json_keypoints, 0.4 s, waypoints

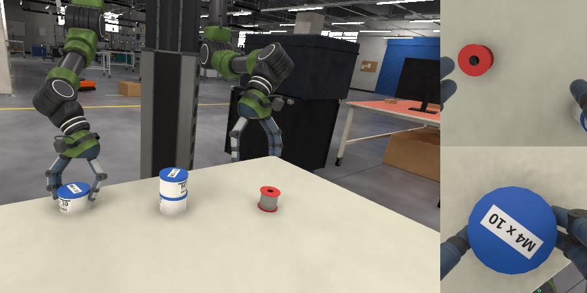R 600 17 815, 32 5 -95, 15 -99 0, 60, tips 0 -40 145, 12 38 147, -12 36 147. L 483 429 944, 21 18 -96, 66 -75 0, 108, tips 0 63 145, 12 -62 147, -12 -62 147. Camera 1125 421 1163, -94 -12 -32, -16 98 10
{"right": {"points": [562.2, 11.8, 929.0, 594.4, 56.7, 815.3, 606.0, -22.1, 815.4], "thumb": [0.0, -39.6, 145.0], "index": [11.5, 37.7, 146.7], "middle": [-11.5, 36.4, 146.5]}, "left": {"points": [458.0, 407.9, 1059.8, 525.1, 381.4, 944.7, 441.2, 477.4, 944.2], "thumb": [0.0, 62.9, 145.1], "index": [11.5, -61.5, 146.9], "middle": [-11.5, -61.9, 146.8]}}

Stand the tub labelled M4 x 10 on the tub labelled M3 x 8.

{"right": {"points": [562.8, 12.0, 956.0, 596.3, 49.2, 842.3, 605.6, -13.9, 842.3], "thumb": [0.0, -13.1, 138.8], "index": [11.5, 16.5, 142.6], "middle": [-11.5, 17.1, 142.4]}, "left": {"points": [458.1, 407.9, 1059.8, 525.5, 381.2, 944.7, 441.1, 477.6, 944.2], "thumb": [0.0, 63.2, 145.0], "index": [11.5, -61.9, 146.8], "middle": [-11.5, -62.3, 146.6]}}
